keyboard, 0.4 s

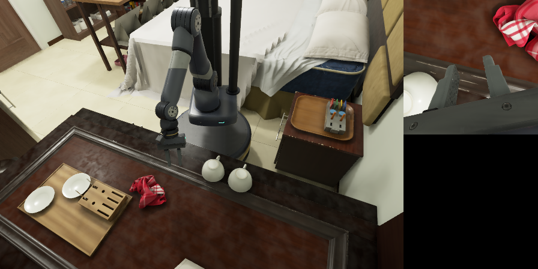R -171 736 491, 3 87 -49, -100 1 -5, 34. Base. Camera 996, -6 75 65, 100 8 0

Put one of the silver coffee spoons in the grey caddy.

> a113 r10 s17 e9
